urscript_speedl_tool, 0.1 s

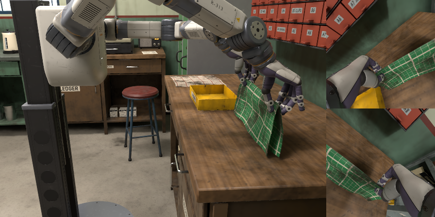R 307 240 704, 2 100 0, 100 -2 5, 0, tips 16 30 124, 20 44 123, 7 45 124, -12 47 122, -27 88 110. L 292 240 980, 2 100 -1, -100 2 -5, 0, tips 17 -49 120, 20 -62 127, 5 -65 123, -13 -59 122, -27 -60 109. Base. Camera 1236, 0 32 95, 100 1 0

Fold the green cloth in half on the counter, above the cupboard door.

speedl(in_tool([-0.004, -0.141, 0.108, 0.00, 0.00, 0.00]), a=5) # right
rq_move(255) # right
set_thumb([0.000, 0.000, 0.000]) # right
set_index([0.000, 0.000, 0.000]) # right
set_middle([0.000, 0.000, 0.000]) # right
set_ring([0.000, 0.000, 0.000]) # right
set_little([0.000, 0.000, 0.000]) # right
speedl(in_tool([0.003, 0.139, 0.107, 0.00, 0.00, 0.00]), a=5) # left
rq_move(255) # left
set_thumb([0.000, 0.000, 0.000]) # left
set_index([0.000, 0.000, 0.000]) # left
set_middle([0.000, 0.000, 0.000]) # left
set_ring([0.000, 0.000, 0.000]) # left
set_little([0.000, 0.000, 0.000]) # left
set_base([0.000, 0.000, 0.00])
